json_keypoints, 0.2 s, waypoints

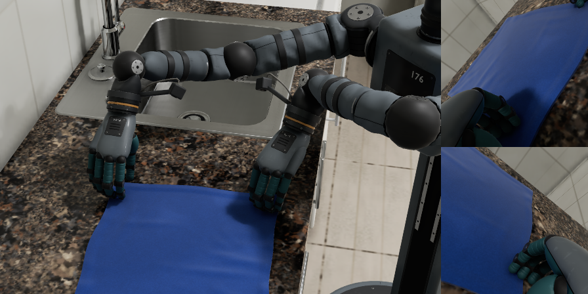R 626 -209 927, 4 4 -100, 74 67 5, 45, tips 15 17 125, 21 77 125, 4 77 126, -12 78 122, -28 79 109. L 413 -31 926, 5 1 -100, -94 -32 -5, 45, tips 15 -17 124, 21 -77 125, 4 -77 125, -12 -77 122, -27 -80 109. Camera 1029 753 1794, -43 -67 -61, -84 55 -1
{"right": {"points": [622.1, -213.9, 1046.4, 602.2, -230.9, 924.8, 650.5, -187.0, 928.3], "thumb": [14.7, 16.8, 124.7], "index": [21.0, 77.0, 125.2], "middle": [4.3, 77.3, 125.6], "ring": [-12.3, 77.8, 121.8], "little": [-27.7, 79.2, 109.1]}, "left": {"points": [407.3, -32.5, 1045.9, 382.5, -41.6, 924.4, 444.0, -20.5, 927.7], "thumb": [15.2, -17.0, 124.2], "index": [20.9, -77.2, 125.4], "middle": [4.2, -77.1, 125.2], "ring": [-12.4, -77.2, 121.7], "little": [-27.2, -79.8, 109.4]}}

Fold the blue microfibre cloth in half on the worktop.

{"right": {"points": [622.7, -213.5, 1044.0, 605.0, -228.1, 922.7, 648.0, -188.9, 925.7], "thumb": [14.7, 21.8, 124.2], "index": [21.0, 73.0, 125.2], "middle": [4.3, 73.2, 125.0], "ring": [-12.3, 73.8, 121.8], "little": [-27.7, 75.2, 109.1]}, "left": {"points": [407.9, -32.5, 1043.6, 385.7, -40.3, 922.3, 441.2, -21.3, 925.1], "thumb": [15.2, -21.0, 124.2], "index": [20.9, -73.2, 125.4], "middle": [4.2, -73.0, 125.5], "ring": [-12.4, -73.2, 121.7], "little": [-27.2, -76.8, 109.4]}}
